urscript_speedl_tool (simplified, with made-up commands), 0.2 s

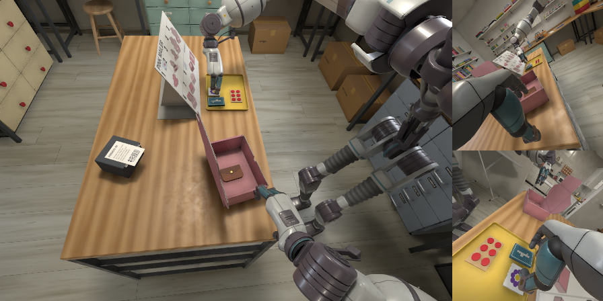R -6 688 821, 0 100 -3, 8 -3 -100, 36, tips 23 19 141, 23 97 143, 8 54 93. L 166 625 206, -9 97 25, 32 26 -91, 95, tips 21 0 153, 30 -116 155, 6 -116 154. Base. Camera 1574, 5 83 56, 100 -6 0

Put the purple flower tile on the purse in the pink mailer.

right: speedl(in_tool([-0.014, -0.102, 0.072, 0.01, 0.00, 0.04]), a=5)
right: rq_move(179)
right: set_thumb([0.000, 0.000, 0.000])
right: set_index([0.000, 0.000, 0.000])
right: set_middle([0.000, 0.000, 0.000])
left: speedl(in_tool([0.000, 0.000, 0.000, 0.00, 0.00, 0.00]), a=5)
left: rq_move(51)
left: set_thumb([0.000, 0.000, 0.000])
left: set_index([0.000, 0.000, 0.000])
left: set_middle([0.000, 0.000, 0.000])
set_base([0.000, 0.000, 0.00])
